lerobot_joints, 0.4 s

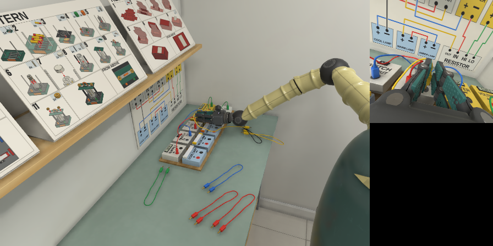R joints 105 42 42 88 122 -32 -14, 1003 -242 918, 88 46 -11, 46 -89 0, 11. Torso joints 603. Base. Camera 14 616 1647, 69 -52 -51, -63 -77 -6
{"j1.pos": 104.7, "j2.pos": 42.0, "j3.pos": 41.8, "j4.pos": 88.4, "j5.pos": 122.4, "j6.pos": -31.6, "j7.pos": -14.0, "grip.pos": 10, "t1.pos": 603.5, "forward.pos": 0.0, "left.pos": 0.0, "turn_left.pos": 0.0}

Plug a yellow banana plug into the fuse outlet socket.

{"j1.pos": 104.4, "j2.pos": 42.0, "j3.pos": 41.8, "j4.pos": 88.3, "j5.pos": 122.1, "j6.pos": -31.8, "j7.pos": -13.9, "grip.pos": 0, "t1.pos": 603.5, "forward.pos": 0.0, "left.pos": 0.0, "turn_left.pos": 0.0}
